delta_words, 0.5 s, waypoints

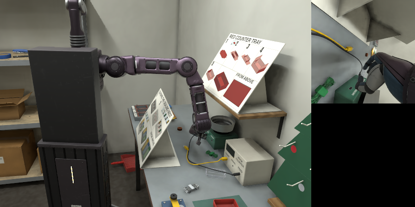R 239 619 1157, 55 70 45, -69 8 72, 12, tips 15 22 90, 15 56 91, 6 37 62, -8 34 55, -18 33 50. Base. Camera 705, 0 35 94, 100 -1 0

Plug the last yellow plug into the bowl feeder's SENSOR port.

R left 26 down 17 away 5 tipnear 2 ccw 18 tipleft 3 open 4t499497500i499503500m500500499r500501499l501500499 B500500500
